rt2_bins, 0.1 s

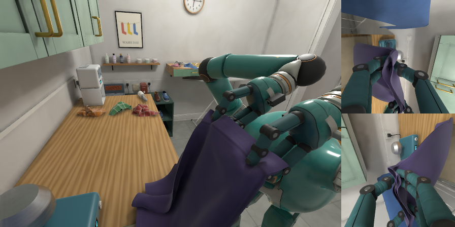R 481 27 1266, 87 -17 -45, -43 14 -89, 0, tips 0 -11 145, 12 3 147, -12 3 146. L 513 142 1260, 88 -17 -44, 42 -14 90, 0, tips 0 -6 141, 12 -22 146, -12 -21 145. Base. Camera 728 252 1433, -42 -79 -44, -89 45 3

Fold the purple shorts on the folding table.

0 135 124 135 131 124 128 255 128 128 128 128 128 128 128 128 128 135 124 137 130 124 128 255 128 128 128 128 128 128 128 128 128 128 128 128
